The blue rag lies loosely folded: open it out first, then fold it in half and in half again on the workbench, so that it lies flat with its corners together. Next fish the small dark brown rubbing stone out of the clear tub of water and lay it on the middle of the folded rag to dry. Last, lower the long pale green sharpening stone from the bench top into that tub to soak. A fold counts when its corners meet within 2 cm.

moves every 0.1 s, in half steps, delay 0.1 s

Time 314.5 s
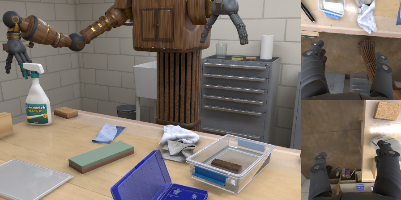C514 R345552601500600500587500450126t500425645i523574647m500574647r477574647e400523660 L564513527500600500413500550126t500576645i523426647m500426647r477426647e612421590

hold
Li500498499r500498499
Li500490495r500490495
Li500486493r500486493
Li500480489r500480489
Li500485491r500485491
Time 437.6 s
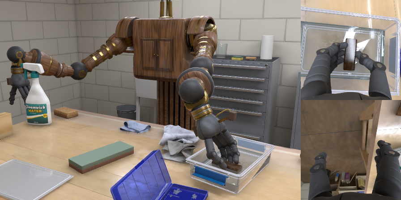C514 R345591601500600500587500450126t500425645i523574647m500574647r477574647e400561660 L556597457541584466437499422024t500519644i523484647m500477647r477475645e552544560

L502460499502500499500t500483494i500511496m500514496r500501500
L501446502504500499500t500487496i500509497m500512497r500500501
L501438502t500486495i500510497m500513496r500501500
L501440502t500484494i500511497m500514496r500503500
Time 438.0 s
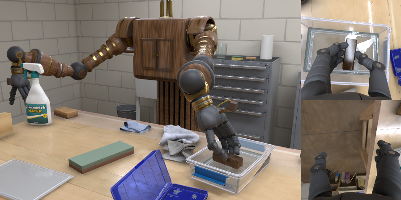C514 R345591601500600500587500450126t500425645i523574647m500574647r477574647e400561660 L556587457541585467437500422013t500513642i523490645m500482646r477474646e552542559

L500444500t500487495i500508498m500511497r500505499
L500448500t500491497i500506499m500507499r500506499
L500468500t500506506i500499503m500499503r500503501
L501490502i500498503m500500502
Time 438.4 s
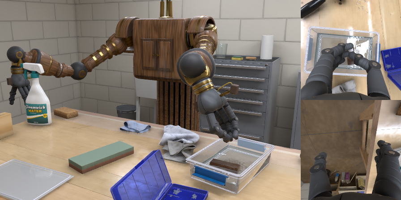C514 R345591601500600500587500450126t500425645i523574647m500574647r477574647e400561660 L556577457541585467437500422000t500503639i523497643m500490645r477479645e552539559

Lt500505505i500499502m500502501r500502501
Lt500500502i500501501m500504500r500504500
Lt500497501m500504501
Lt500499501i500498501m500502501r500501501
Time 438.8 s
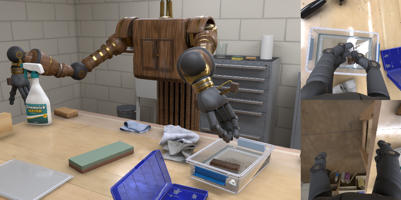C514 R345591601500600500587500450126t500425645i523574647m500574647r477574647e400561660 L556577457541585467437500422000t500509645i523495646m500491646r477481646e552539559

Lt500510505i500486505m500487505r500485504
Lt500535507i500448505m500466506r500459504
Lt500555503i500416490m500448502r500435493
Lt500552498i500427483m500450496r500440485
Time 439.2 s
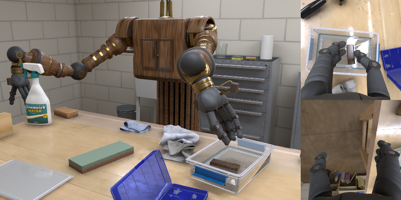C514 R345591601500600500587500450126t500425645i523574647m500574647r477574647e400561660 L556577457541585467437500422056t500535652i523448654m500462654r477444651e552539559

Lt500538494i500456481m500465494r500456480
Lt500522493i500483488m500481494
Lt500513495i500490493m500492497r500488491
Lt500509496r500494495
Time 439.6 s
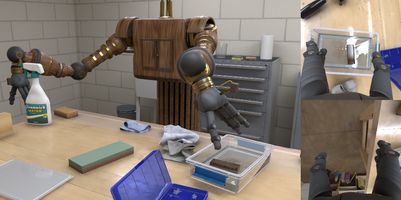C514 R345591601500600500587500450126t500425645i523574647m500574647r477574647e400561660 L556577457541585467437500422125t500570647i523409638m500428648r477402633e552539559

L500502500499500502500t500498498i500490491m500506499
L496512501496500507500t500489499m500512499
L495522504494500508500t500488500
L497528503t500490500m500511500
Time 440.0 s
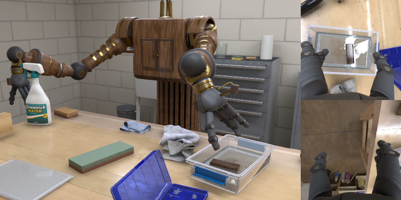C514 R345591601500600500587500450126t500425645i523574647m500574647r477574647e400561660 L555579457539586465438497422113t500567645i523402634m500436647r477398629e552541559

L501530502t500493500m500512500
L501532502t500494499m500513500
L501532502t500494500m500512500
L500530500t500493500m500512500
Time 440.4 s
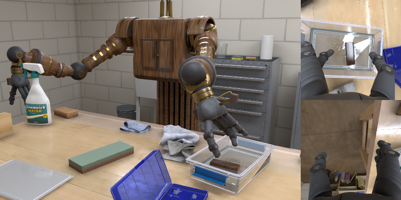C514 R345591601500600500587500450126t500425645i523574647m500574647r477574647e400561660 L555586457538585465438496422091t500558645i523402633m500450646r477397629e553546561

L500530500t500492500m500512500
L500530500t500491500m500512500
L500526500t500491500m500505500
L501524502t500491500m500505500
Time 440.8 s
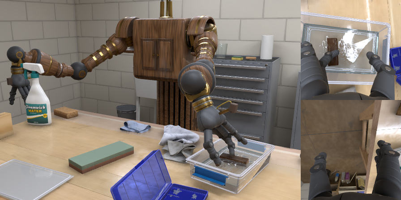C514 R345591601500600500587500450126t500425645i523574647m500574647r477574647e400561660 L555593457538585465438496422067t500549645i523402633m500464647r477397629e553547561

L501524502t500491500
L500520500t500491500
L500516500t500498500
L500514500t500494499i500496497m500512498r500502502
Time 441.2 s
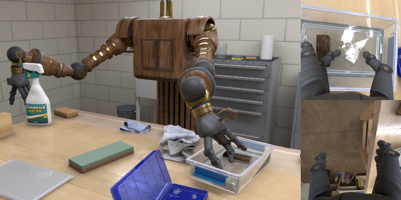C514 R345591601500600500587500450126t500425645i523574647m500574647r477574647e400561660 L555597457538585465438495422056t500540645i523402633m500466647r477397629e553547561

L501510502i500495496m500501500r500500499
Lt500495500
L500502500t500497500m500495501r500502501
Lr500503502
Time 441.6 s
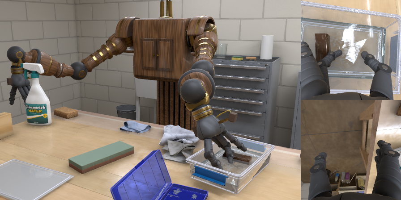C514 R345591601500600500587500450126t500425645i523574647m500574647r477574647e400561660 L555599458538585465438496422049t500536645i523399630m500469646r477398630e553548561

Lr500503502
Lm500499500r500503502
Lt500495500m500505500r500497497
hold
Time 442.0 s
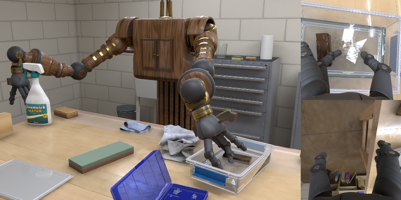C514 R345591601500600500587500450126t500425645i523574647m500574647r477574647e400561660 L555598458538586465438496422049t500535645i523399630m500468647r477401633e553547561

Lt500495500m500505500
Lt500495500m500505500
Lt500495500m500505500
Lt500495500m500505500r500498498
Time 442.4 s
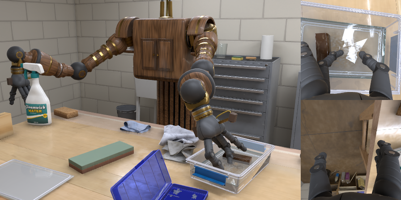C514 R345591601500600500587500450126t500425645i523574647m500574647r477574647e400561660 L555599457538586465437496422038t500529645i523399630m500474647r477399631e553547561

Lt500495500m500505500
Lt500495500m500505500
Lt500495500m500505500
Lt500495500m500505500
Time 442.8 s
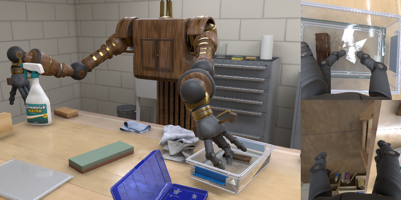C514 R345591601500600500587500450126t500425645i523574647m500574647r477574647e400561660 L555599457538586465437496422025t500523645i523399630m500481647r477399631e553547561

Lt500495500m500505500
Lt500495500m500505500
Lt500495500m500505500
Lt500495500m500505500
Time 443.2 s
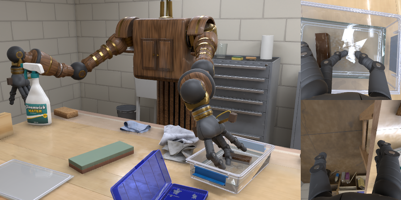C514 R345591601500600500587500450126t500425645i523574647m500574647r477574647e400561660 L555599457538586465437496422013t500518645i523399630m500487647r477399631e553547561

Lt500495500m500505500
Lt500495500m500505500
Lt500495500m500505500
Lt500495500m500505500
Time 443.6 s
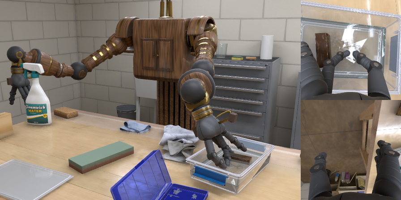C514 R345591601500600500587500450126t500425645i523574647m500574647r477574647e400561660 L555599457538586465437496422004t500513645i523399630m500492647r477399631e553547561

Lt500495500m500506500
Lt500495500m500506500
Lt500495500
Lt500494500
